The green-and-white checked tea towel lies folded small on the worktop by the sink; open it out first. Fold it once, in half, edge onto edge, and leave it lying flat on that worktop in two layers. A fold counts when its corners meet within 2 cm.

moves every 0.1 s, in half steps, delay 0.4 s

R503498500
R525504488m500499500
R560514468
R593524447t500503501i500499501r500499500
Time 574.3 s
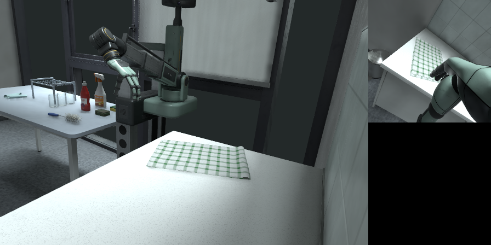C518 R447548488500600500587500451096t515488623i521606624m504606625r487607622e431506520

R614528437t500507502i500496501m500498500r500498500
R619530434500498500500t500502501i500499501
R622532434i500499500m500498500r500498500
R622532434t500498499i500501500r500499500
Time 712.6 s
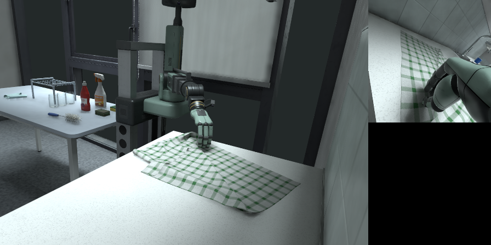C518 R526588470506597476522476406008t515537624i521560625m504560626r487560622e509547532

R471500549501490501500t499493502
R472500548501490501500t499492502
R475502545500490500500
R477502539500490500500t500492502
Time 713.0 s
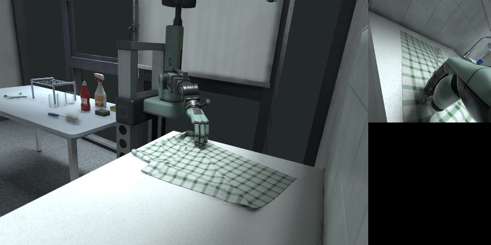C518 R523588476507597476526475407007t515538623i521560625m504560626r487560622e504547538

R480498533500492500500
R487474520501494501500
R497448503506496503500t499491502i500501500m500501500r500501500
R510424474509500503500t500495501
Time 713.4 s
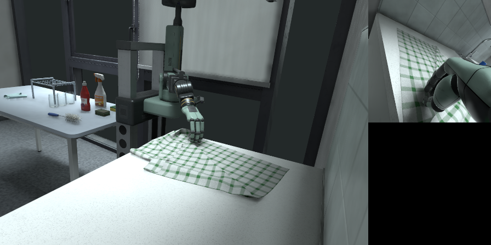C518 R518588483508597477531476408009t515536624i521560625m504560626r487560622e499547544

R523414443513502504500t500502499i500501500m500501500r500501500
R535428412513504504500t500502499i500504500m500504500r500504500
R543446390513506504500t500504499i500501500m500501500r500501500
R547464377510506504500t500499499i500504500m500504500r500504500
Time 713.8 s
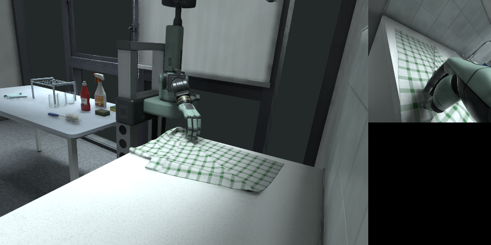C518 R516584486508597478534477409017t515528626i521560625m504560626r487560622e498542544

R548474370510508504500t500500499i500501500m500501500r500501500
R548482370509508503500t500496500i500504500m500504500r500504500
R549488368509508503500t500498500i500501500m500501500r500501500
R548496370507506504500t500495500i500504500m500504500r500504500
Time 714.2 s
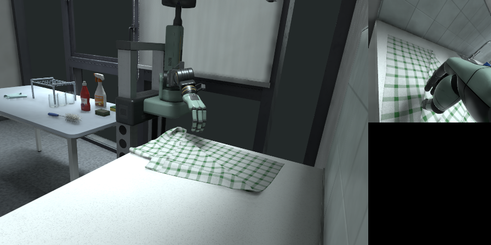C518 R521573473506599485532484407017t515531625i521562625m504562626r487563622e504531527

R549500368506506503500t500499500i500501500m500501500r500501500
R549506368506506503500t500496500i500504500m500504500r500504500
R546508368506506503500t500499500i500502500m500502500r500502500
R545514370504506501500t500495500i500505500m500505500r500505500
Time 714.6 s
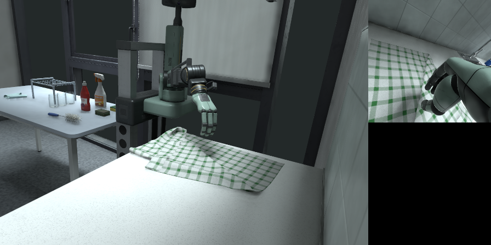C518 R528570453504599490529489405023t515528624i521566625m504566626r487566622e512527505

R546520371504504501500t500499500i500501500m500501500r500501500
R545524375504504501500t500496500i500504500m500504500r500504500
R541526385t501493500i500506500m500506500r500506500
R528518417t501490500i500509500m500509500r500509500
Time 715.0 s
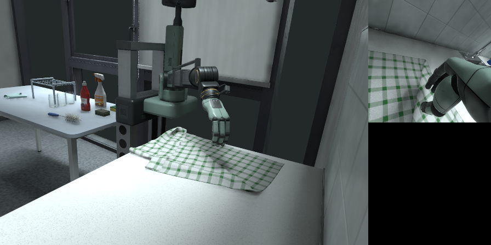C518 R535571433502600493526493404030t515525624i521569625m504569626r487570622e520527484

R517510453500502500500t500493500
R506504481
hold
hold
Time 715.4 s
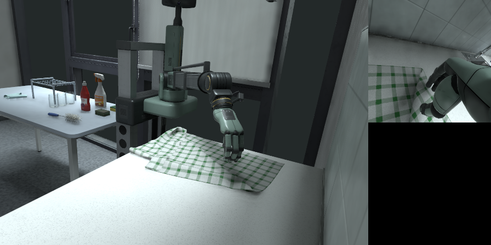C518 R542575415501600496524496403042t515519624i521575625m504575626r487576622e527529465

hold
R502498504500516500500t500501500i500499500m500499500r501499500
R503498508500530500500t500502500i500498500m500498500r501498500
R505498513500542500500t500505500r500498500
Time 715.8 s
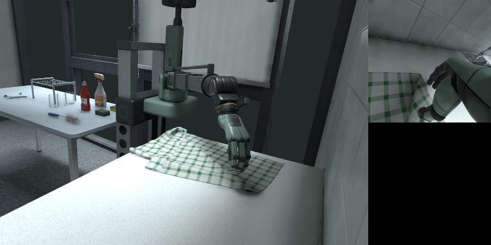C518 R543576411501600496523496403052t515514624i521580625m504580626r487581622e528530463

R503500514500548500500t500501500m500498500
R503500514501550501500t500502500i500498500r500499500
R503502514501550501500t500507499i500495499m500497499r500498500
R503502514501550501500t500501500i500499500m500499500
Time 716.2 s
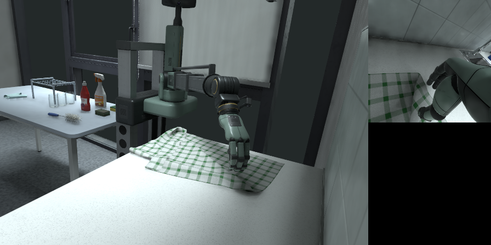C518 R543576411501600496512496401048t515516624i521579625m504579626r488579622e530530464

R503504514501550501500t500505500i500497500m500497500r500498500
R503506514500550500500t500498500i500500501m500499500r500498500
R502508513501552501500t500499500i500499500m500498500
R503512514500552500500r500498500
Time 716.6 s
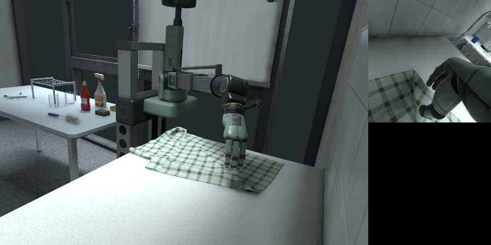C518 R544577413500600497486497401041t515520624i521575625m504576625r487577622e537530467

R503518514501548501500
R502532510501536501500
R502546507501524501500
R502550504
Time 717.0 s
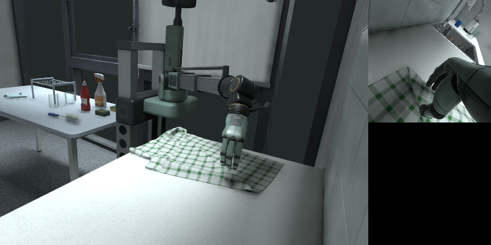C518 R544578416499600497460497409040t515519624i521574625m504574625r487575622e545531467

R501546501t500501500i500499500m500498500r500498500
R500532500i500499500m500499500r500497500
R498516496t500505500i500497500m500498500r500495500
R497506494t500500501i500499500r500498500
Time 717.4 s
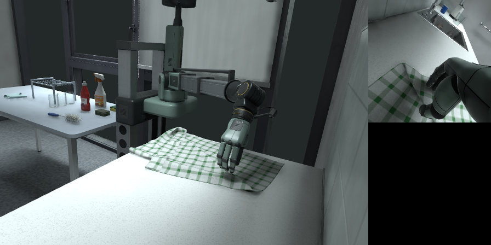C518 R544584417499600498445498417040t515519624i521574625m504574625r487575622e549536466

R496500493t500503500i500496500m500495500r500496500
R496500493t500504500i500496500m500495500r500496500
R496500493t500505500i500496500m500495500r500495500
R496500493t500504500i500496500m500495500r500495500
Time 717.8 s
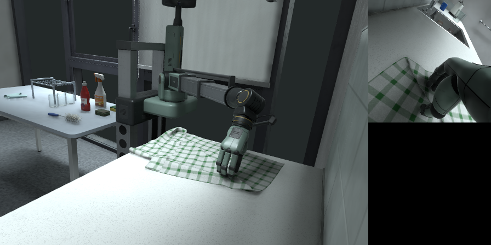C518 R544588416499600498445498417036t515521625i521572625m504571625r488570622e549540466

R496500493t500504500i500496500m500495500r500495500
R496500493t500505500i500496500m500495500r500496500
R496500493t500506500i500496500m500495500r500495500
R496500493i500496500m500495500r500496500
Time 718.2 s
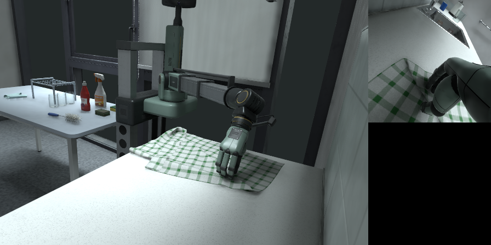C518 R543588415498600498445498417026t515526624i521567625m504566625r488565622e548540465

R496500493t500505500i500496500m500495500r500495500
R496500493t500505500i500496500m500495500r500494500
R496500493t500505500i500496500m500495500r500494500
R497500494t500505500i500496501m500495500r500494500
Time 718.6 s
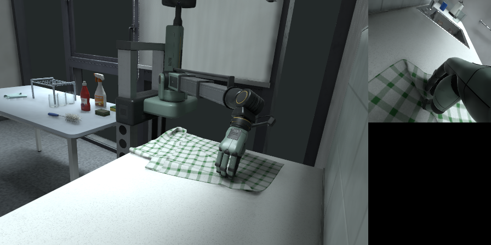C518 R542588414498600498445498417014t515532625i521561625m504560625r488559622e547540464

Rt500506500i500496501m500495500r500494500
R501492499t500507500i500495500m500495500
R501484499t500508500i500493499m500494500r500497499
R500472500t500507499i500493498
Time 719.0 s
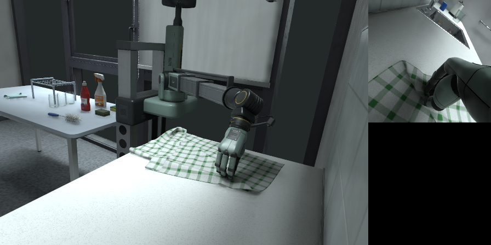C518 R541588413498600498445498417003t515537625i521556626m504553626r487551622e547540463

R500460500i500496499m500498499
R500446500t501514496i499491497m501495498
R501440501t502520493i498488496m501494497
R501452501t502522492i498487495m501493497
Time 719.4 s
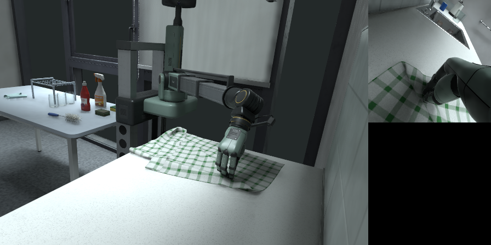C518 R541586413498600498445498417000t515541626i521551626m504549626r487547621e547538462

R501470501
Rt501500499i500499500m500502499r500504500
hold
hold
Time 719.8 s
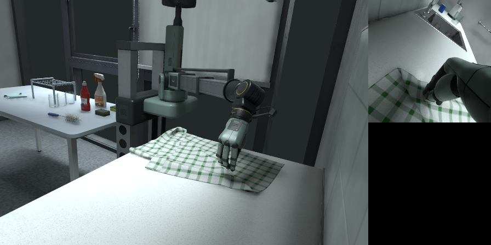C518 R541578413499600498445498417000t514544625i521551626m504548626r487547621e547531462

hold
Rt501504499i500499499
hold
hold
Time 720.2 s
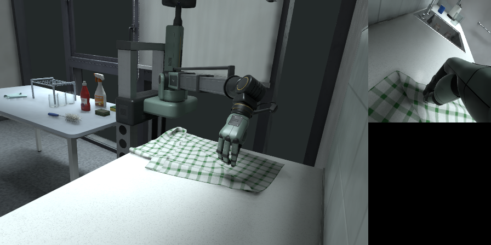C518 R541577413499600498445498417000t514541625i521551626m504550625r487551621e547530462

hold
Rt501504498i500501500
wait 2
Rt501505499
Ri501501500m500499500
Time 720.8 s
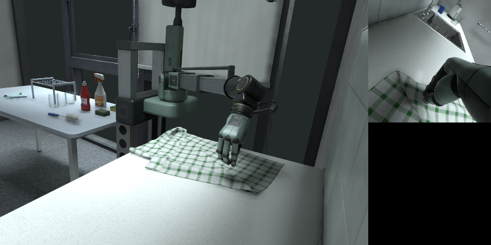C518 R541577413499600498445498417000t514540625i521549625m504550625r487551621e547530462

hold
Rt501504499i501502500
Rt501503499m500501500
hold
Rm500500499
Rm500499500
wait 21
R508498497497486497500i500503501
R517500494497472494500t501502499i500504501m500501500
R524502489495460490500t500499499i501506501m500504500r500503500
R527506489495456490500t500500499i500503500m500502500r500502500
R528512488495456490500t501497500i501509501m500504500r500505500
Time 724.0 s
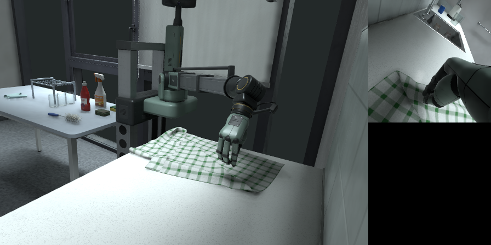C518 R542577413499600498445498416000t514540625i522549625m504550625r487551621e547530462

R527522489495458490500t501494500i500509501m500506500r500507500
R519538491497468492500t501492500i500513500m500510500r500509500
R513552495t500490500i500509499m500511500r500510500
R506556497i500512499m500508500r500508500
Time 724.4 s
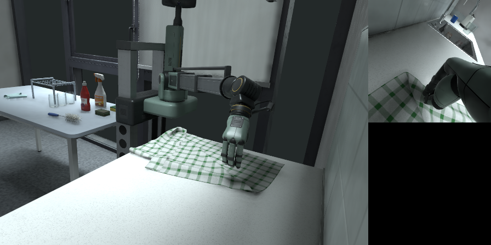C518 R545578411504600496465498407000t514539624i521551626m504553625r487554621e543531464

R503550500499496499500t500501500i500501499m500498500r500499500
R501532499500494500500t501501500i500501500m500499500r500499500
R500516500500490500500t501499500i500501500m500501500r500501500
R503508500500488500500t500494500i500506500m500508500r500507500
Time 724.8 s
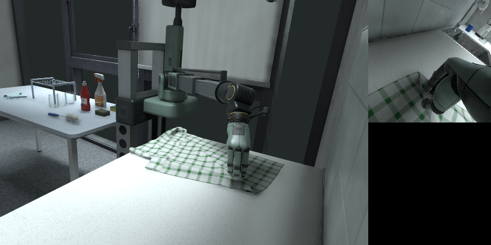C518 R548585410508600496478498403021t514528624i521563626m504565625r487565621e540537463

R503508500500488500500t500499500i500502500m500504501r500502501
R503506497500490500500t500496500i500505500m500508501r500503501
R503506497501490499500m499507502r500501500
R503506497501492499500t500491501i500508500m499511502r500505500
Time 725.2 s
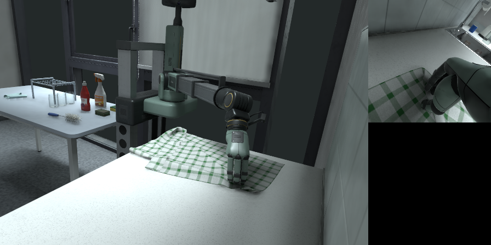C518 R548588410508600496482497402021t515528624i521565625m504564624r487566621e539540463

R503506497501492499500t500493501i500506500m499508502r500502500
R506506497500492500500t500490501i499508500m500512502r500504500
R506506497501492501500r500502500
R506506497t500488500i500506500m500514502r500505500
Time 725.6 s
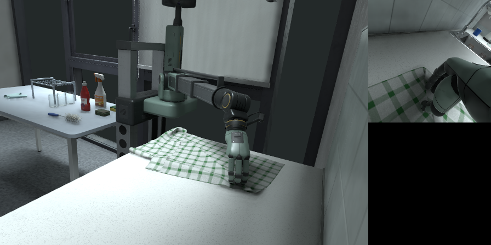C518 R548588409508600496487497401030t515525624i521571625m504569624r487570622e537541463

R506506497503494500500t500489500i500503500m500511502r500502500
R506508497501494499500t500487500i500505500m500513502r500505500
Rt500491500m500511502
R503508497500494500500i500507500m501514501r500506500
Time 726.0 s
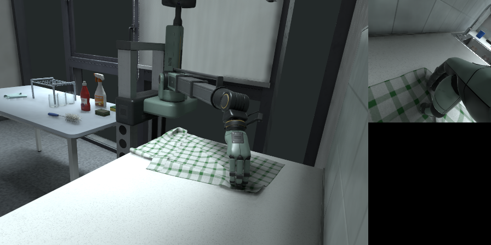C518 R548588409508600496491497400041t515520624i520577625m504575624r487574622e537540462

R503508497t500499500m501513501r500505500
R504508496t500496500m501516501r500507500
R504508496503496500500
R504508496t499493500i500503500m500512500r500506500
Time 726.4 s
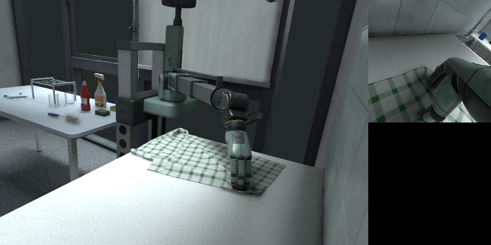C518 R549588409508600496494497400059t515509624i521583625m504582625r487579622e536541462

R504508496501496499500i500502501m500508500r500503500
R504508496500496500500t500490499i500505500m500509499r500505500
R504508498500496500500i500503500m500504499
R504508498t500488499i501506500m500505499r500507500
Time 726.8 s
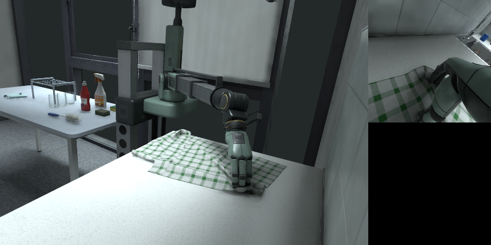C518 R549588408508600497496497400068t515507624i521587625m505594625r487587622e536540461

R504508498i501506500m499497501r500504500
R504508498500498500500t500488499i500510500m499498501r500506500
Ri500509499m500496501r500503500
R504508498500498500500t501489498i500510498m500499501r500505500
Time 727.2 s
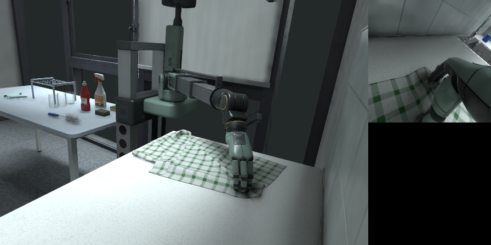C518 R549588408509600498498498400082t515500624i521591626m504602624r487593622e536541461

Ri500508498m500500501r500504500
R504508498503498500500t501493497m500504501r500507500
R504508498503498500500t500495497m501508501r500507500
Rt500499499i500499500m501508500
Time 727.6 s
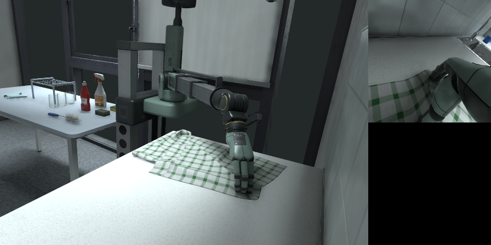C518 R550588407509600497499497400096t515488623i521602625m504600625r487598622e536541460

R503506497t499504502m501506500
R503496500503498503500t501505503
R503478500503500508500t500504502m500501500
R503442506502500513500t499504501m500499500
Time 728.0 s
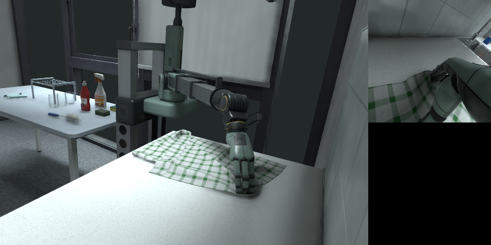C518 R550589407509600496499496400096t516482620i521606624m504607625r487607622e536541460

R502408510502500515500m500498500
R500414511m500497500
R500444508500500508500t500499500
hold
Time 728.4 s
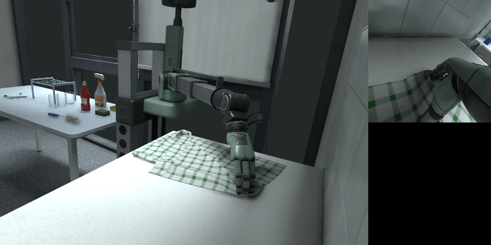C518 R550586407506600497500497400096t516487623i521605624m504609625r487607622e537539460

hold
hold
hold
R512498522489490500500t500502501i500495502m500498500r500498500
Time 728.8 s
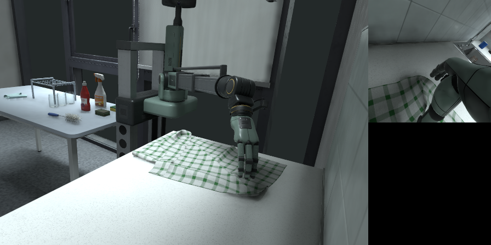C518 R550576408500600498500498400096t515487623i521605624m504607625r487607622e539529461

R523498543479482499500t500505501i500493501m500494500r500494500
R533500564469474498500t500508501i500491501m500491500r500492500
R537498575465470497500t500509501i500493500m499490500r500490500
R540500581464468494500t500509500i500494500m499490500r500490500
R541500588466466493500t500510500i500494500m500490500r500490500
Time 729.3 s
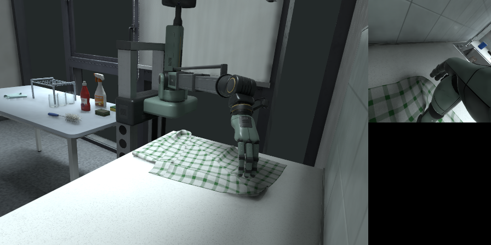C518 R550576409500600495502495400096t515489623i521603625m504605625r487606622e540530465

R547504599471466492500t500510500i500492500m500489500r500490500
R550510604479466494500t500511500i500490500m500489500r500489500
R546528597487470496500t500511500i500490500m500490500r500490500
R538546579494478497500t500510500i500495500m500495500r500496500
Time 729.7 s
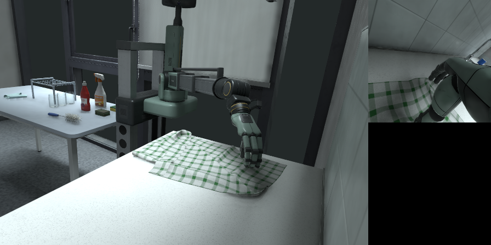C518 R556576420504597478517478404077t515500624i521593625m504592625r487593622e538536483

R524556553499486499500t500503500i500495500m500495500r500496500
R514556529t500503500i500495500r500496500
R509540511t500499500i500499500m501500500
R510522501t500510499i500495500m500498500
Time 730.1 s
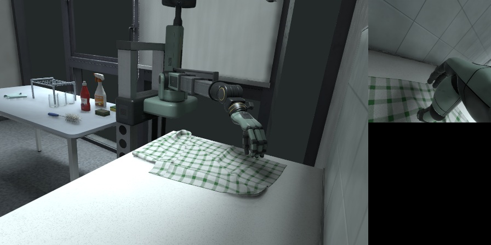C518 R563578434511594468532466412051t515514624i521581625m504579625r487580622e537542499

R514510497t500501500i500499500m500499500
R517506494t500505500i500496500m500498500r500498500
R518502492t500496500i500501500m500501500r500500499
R517498491t500497500i500499500m500499500r500499500
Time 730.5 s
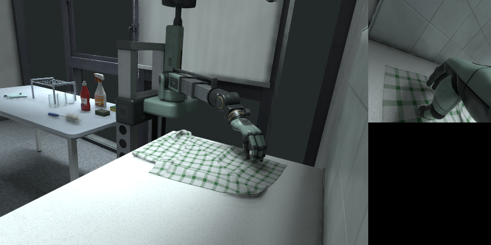C518 R566586439513594468536466413045t515517624i521577625m504576625r487576622e538548501

R511474494501498501500
R500448494504496501500t501499501i500498500r500498500
R471426492510490504500t501503501i500496500m500496500r500496500
R440422485514486505500t501507499m500498499r500495500
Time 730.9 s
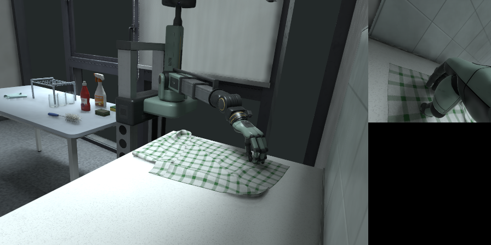C518 R568586439513594469536466413038t514522624i521574625m504575625r487575621e540549500

R410436476516484507500t500501500i500499500m500499500r500499500
R391452470516486507500t500502500i500497500m500497500r500497500
R378468463514488508500t499503501i500496500m500496501r500497500
R374476462514488508500t500504500i500495500m500496500r500495500
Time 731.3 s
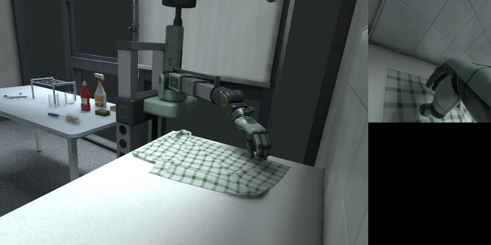C518 R567579438512595472539469413035t515522625i521571625m504572625r487572622e537540497

R371484459513488507500i500498500m500499500
R371488459513488507500t501512497i500493499m500496499r500497500
R371492459512486508500t500501500i500499500m500499500
R373496461513486509500t500501500i500498500m500496500r500498500
